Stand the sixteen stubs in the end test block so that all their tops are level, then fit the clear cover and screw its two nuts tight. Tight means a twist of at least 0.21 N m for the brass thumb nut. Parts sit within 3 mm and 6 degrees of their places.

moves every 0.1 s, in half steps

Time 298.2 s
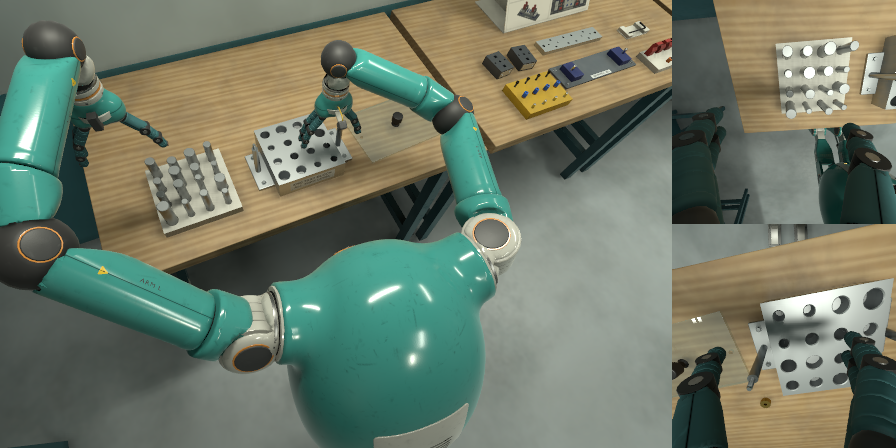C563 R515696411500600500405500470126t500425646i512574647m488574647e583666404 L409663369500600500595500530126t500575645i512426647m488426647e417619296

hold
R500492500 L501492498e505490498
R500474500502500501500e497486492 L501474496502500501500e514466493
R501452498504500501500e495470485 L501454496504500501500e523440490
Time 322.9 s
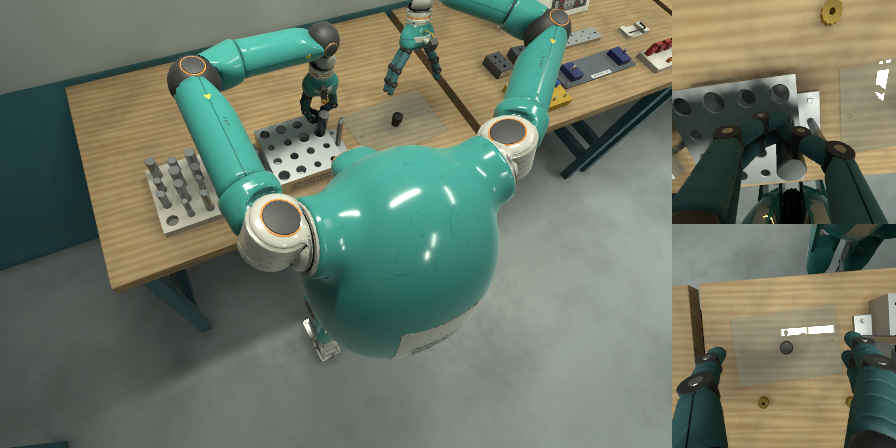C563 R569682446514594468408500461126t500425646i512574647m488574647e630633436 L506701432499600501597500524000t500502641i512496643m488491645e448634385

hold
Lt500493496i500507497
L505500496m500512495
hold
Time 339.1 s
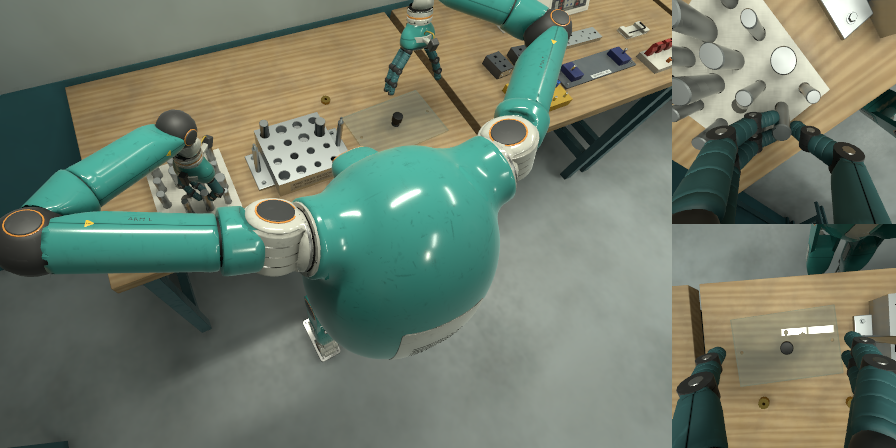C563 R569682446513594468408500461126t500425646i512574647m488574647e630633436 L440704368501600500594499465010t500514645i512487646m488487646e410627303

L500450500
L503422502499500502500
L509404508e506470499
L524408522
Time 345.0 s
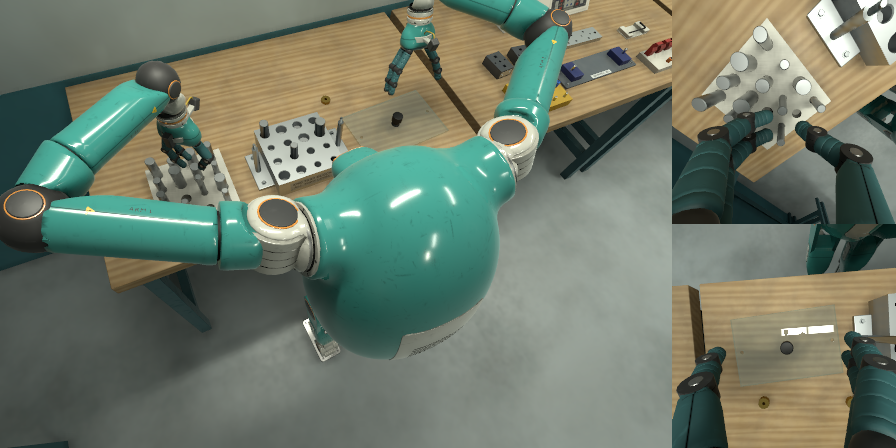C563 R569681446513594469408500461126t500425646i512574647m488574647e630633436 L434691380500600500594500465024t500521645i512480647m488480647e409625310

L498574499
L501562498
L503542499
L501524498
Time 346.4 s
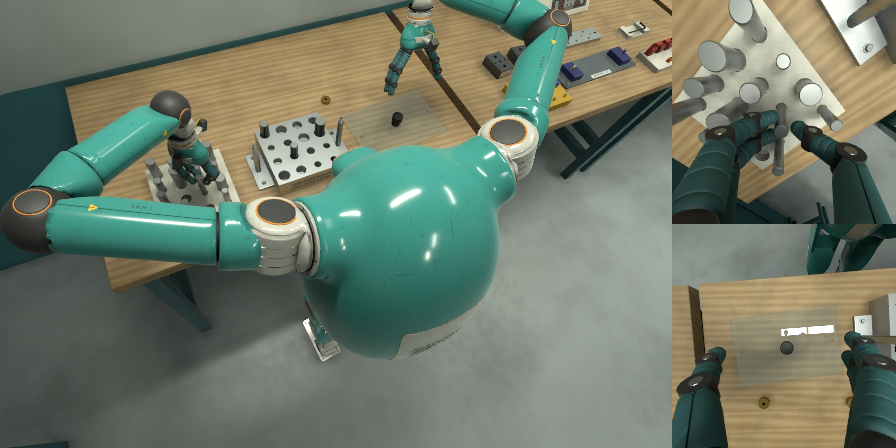C563 R569682446513594469408500461126t500425646i512574647m488574647e630634436 L435705379500600500594500465012t500515645i512486647m488486647e408630312

Lt500496500i500505500m500505500
Lt500501500i500506500m500503500
Lt500496498i500503498m500503498
Lt500491496i500506497m500506497
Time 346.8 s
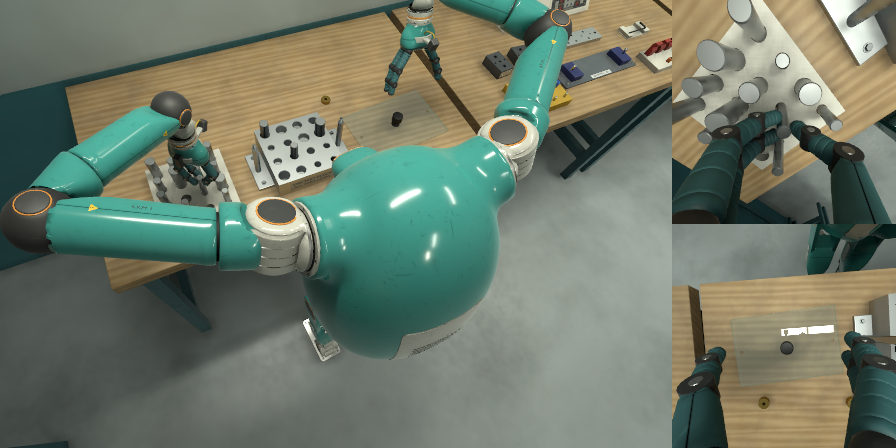C563 R569682446513594469408500461126t500425646i512574647m488574647e630634436 L435705379500600500594500465008t500515645i512490647m488490647e408630312

Lt500486494i500507496m500508496
hold
Li500509496m500509496
L502494501
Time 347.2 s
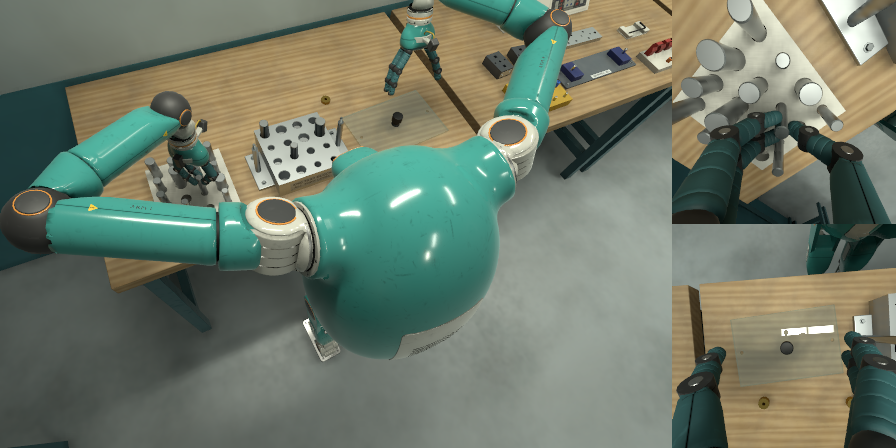C563 R569682446513594469408500461126t500425646i512574647m488574647e630634436 L435705379500600500594500465004t500512644i512490646m488490646e408630312

L502474501
L502450501
L502424501
L508410502
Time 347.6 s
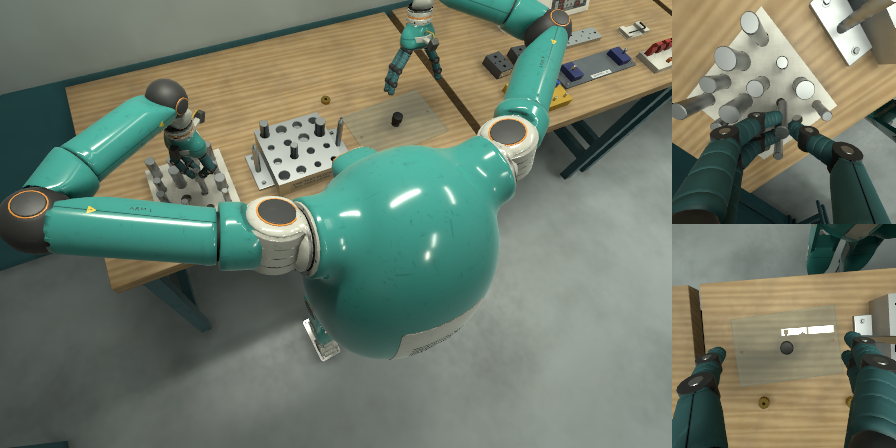C563 R569681446513594469408500461126t500425646i512574647m488574647e630633436 L435695379500600500594500465004t500512644i512490646m488490646e409627310

L530414512e506474518
L555430522e504476540
L574444529e503486563
L586460532e504494580
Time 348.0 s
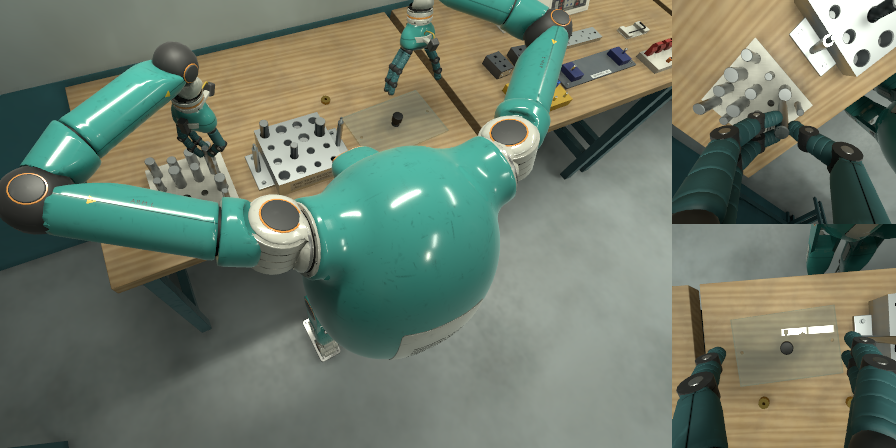C563 R569682446514594468408500461126t500425646i512574647m488574647e630633436 L446679383500600500594500465004t500512644i512490646m488490646e410622318

L593472532e510492586
L597482529e515492589
L600488529e522492594
L599498530e530494596
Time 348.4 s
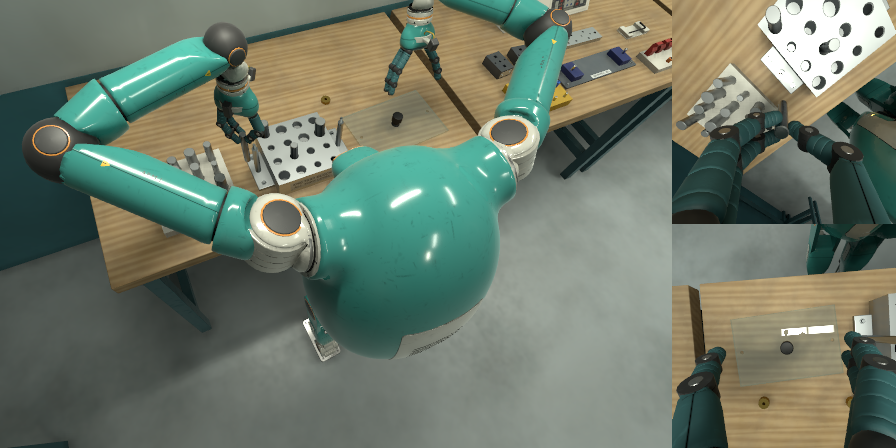C563 R569682446514594468408500461126t500425646i512574647m488574647e630633436 L467674390499600500594500465004t500512644i512490646m488490646e414621338

L596500531e537494593
L593500532e544492588
L592506531e550496587
L593510532e556498584
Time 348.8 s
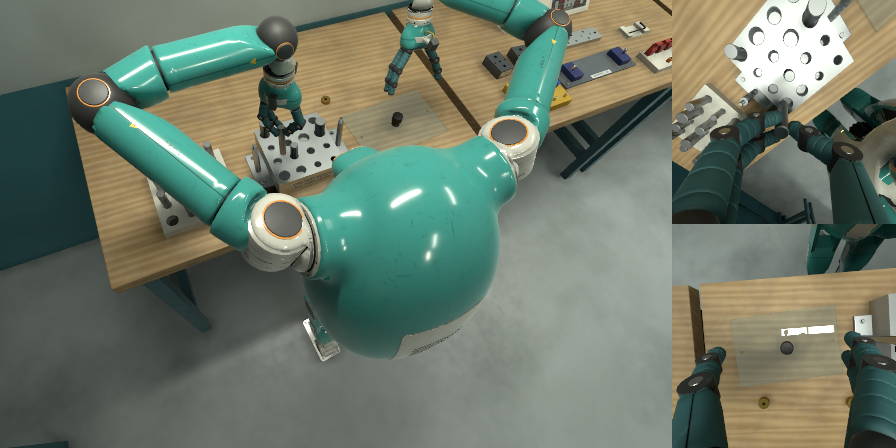C563 R569681446514594469408500461126t500425646i512574647m488574647e630633436 L485675395499600499594500465004t500512644i512490646m488490646e424619359

L596516531501500498500e563500584
L597518534e571502579
L595524533e573508573
L587526530e571510560
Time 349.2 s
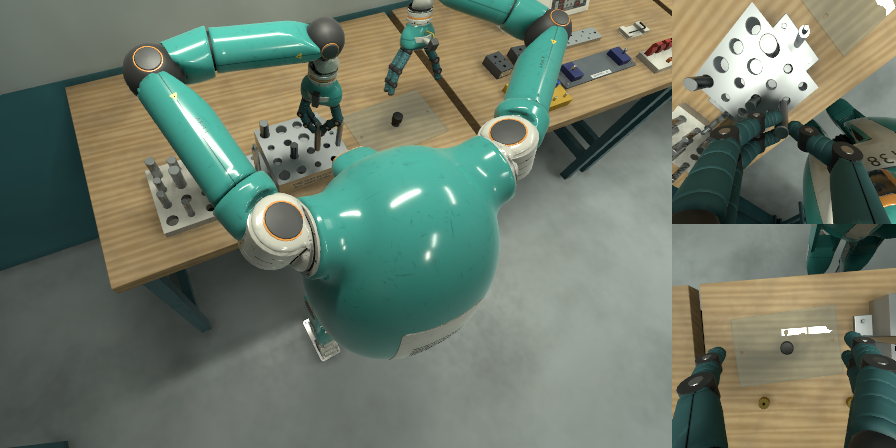C563 R569681446513594469408500461126t500425646i512574647m488574647e630633436 L509679403500600500594500465004t500512644i512490646m488490646e440620376

L564536523e554518545
L541538514e534520528
L517534506e515518514
L504524500
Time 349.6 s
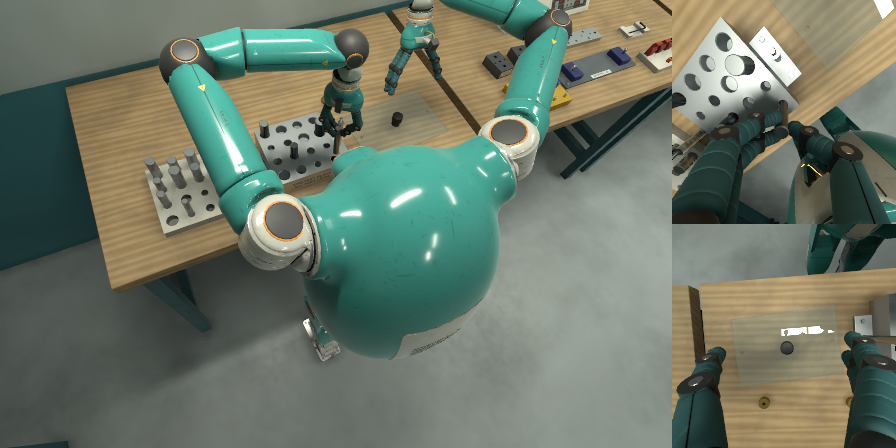C563 R569682446513594469408500461126t500425646i512574647m488574647e630633436 L519686407500600499594500465004t500512644i512490646m488490646e449624383

hold
hold
L500498500
hold
hold
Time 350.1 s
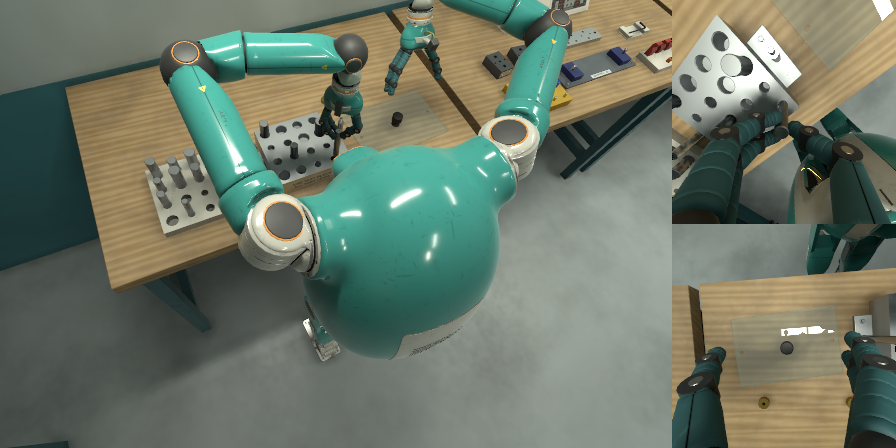C563 R569682446513594469408500461126t500425646i512574647m488574647e630633436 L519689406500600500594500465004t500512644i512490646m488490646e448625383

L496504495
L495508490
L496512491
L498514496
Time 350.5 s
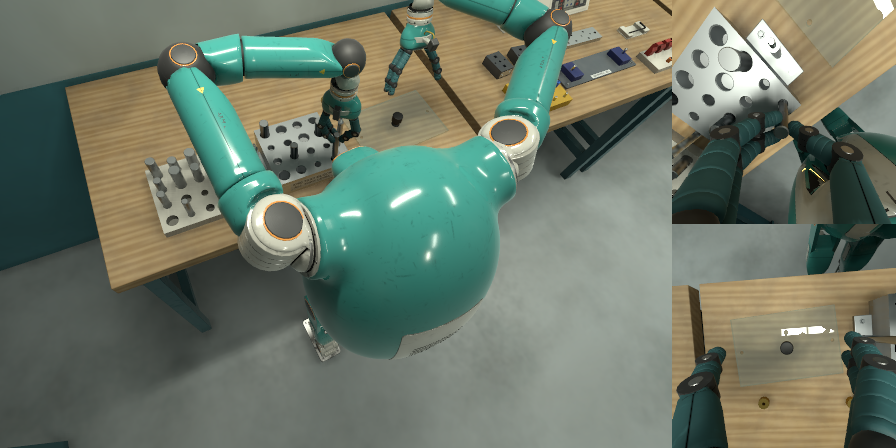C563 R569682446513594469408500461126t500425646i512574647m488574647e630633436 L519691405500600500594500465004t500512644i512490646m488490646e447625383

L498518499
L501522498
L503530499
L503538499
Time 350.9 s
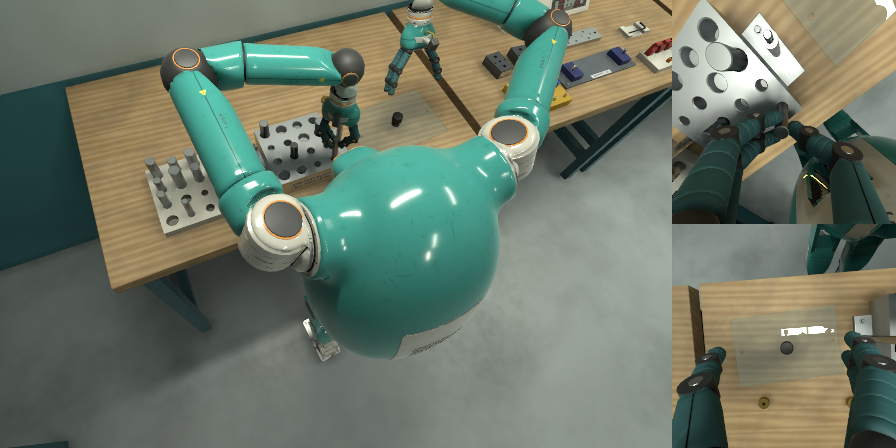C563 R569682446513594469408500461126t500425646i512574647m488574647e630633436 L519697405500600500594500465004t500512644i512490646m488490646e447628384

L502538501
L499532502
L499522502
L500514500
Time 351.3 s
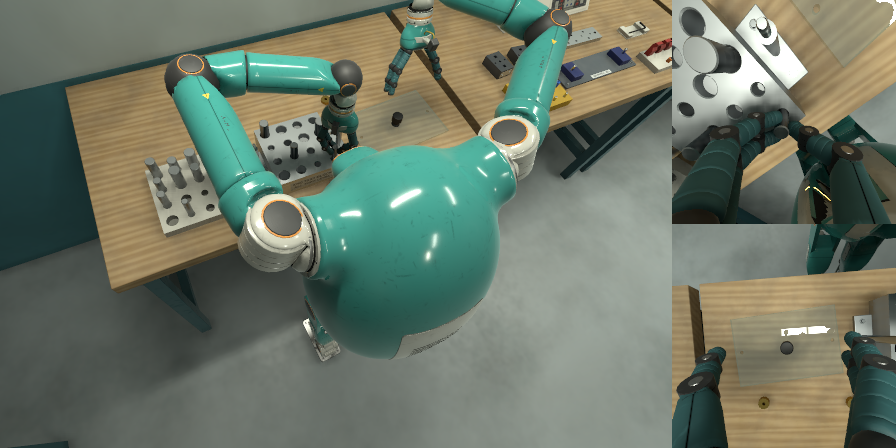C563 R569682446513594469408500461126t500425646i512574647m488574647e630633436 L519703405500600500594500465004t500512644i512490646m488490646e448633385

L501508498
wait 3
Lt500495498i500505498m500504499
L500500500t500501500i500500501m500500501
Lt500502500i500498500m500498500
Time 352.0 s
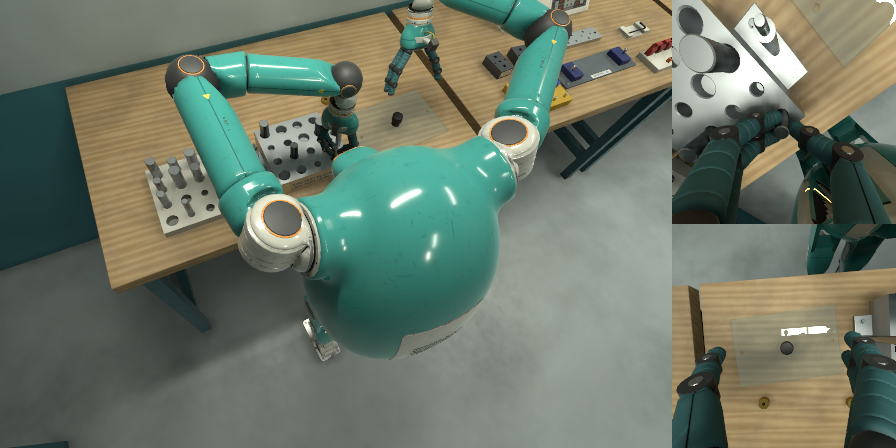C563 R569682446513594468408500461126t500425646i512574647m488574647e630633436 L519703405500600500594500465006t500513645i512489647m488490646e448633385

L498494499t500503500i500497500m500497500
L498472499t500503500i500496500m500496500
L498448499t500503500i500496500m500496500
L498434499
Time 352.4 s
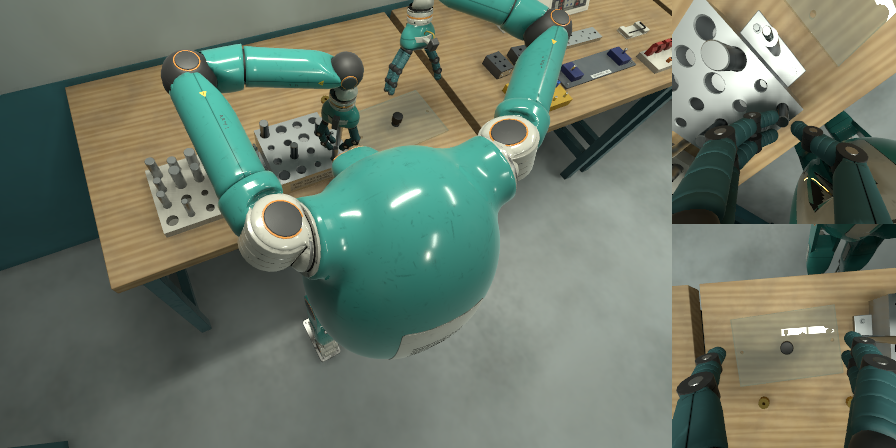C563 R569681446513594469408500461126t500425646i512574647m488574647e630633436 L519696405500600500594500465013t500516645i512486647m488486646e447630384

L492430498i500497500m500497500
L470438488t500501501i500497500m500497500
L445450475t500502501
L422468463e432478439
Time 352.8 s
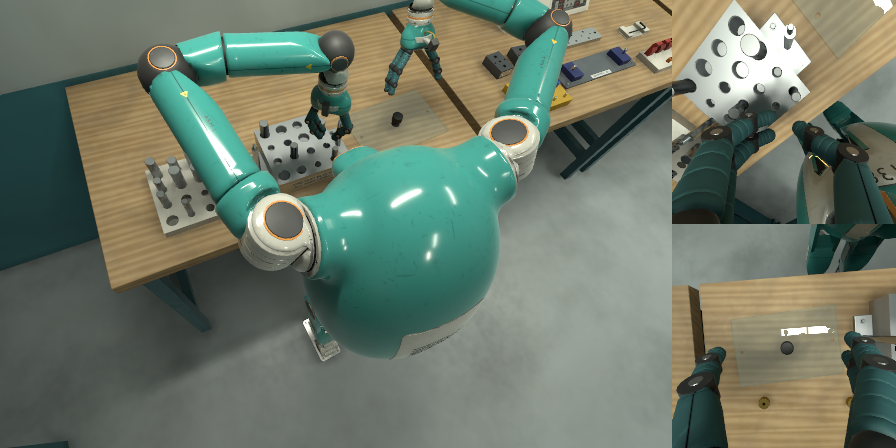C563 R569682446513594468408500461126t500425646i512574647m488574647e630633436 L510683401500600500594500465018t500518645i512483647m488483646e441623378

L408484455e422486424
L405494453
L405498453
L403502452
